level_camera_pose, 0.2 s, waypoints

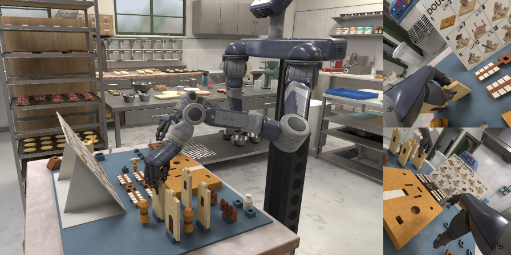R -100 426 1249, -19 95 -25, -57 -31 -76, 96, tips 15 -12 123, 23 106 124, 6 106 125, -10 40 66, -21 39 60. L -98 416 804, 0 100 0, 88 0 47, 7, tips 15 -35 125, 24 -57 126, 6 -57 126, -10 -41 66, -21 -39 60. Base. Camera 1448, 0 28 96, 100 -1 0
R475607562481595475443469424096t500500500i500500500m500500500r500500500l500500500 L476604451500600500588500547007t500500500i500500500m500500500r500500500l500500500 B500500500

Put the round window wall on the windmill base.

L476604451500600500588500547000t500493497i500502499m500502498r500500499l500500499
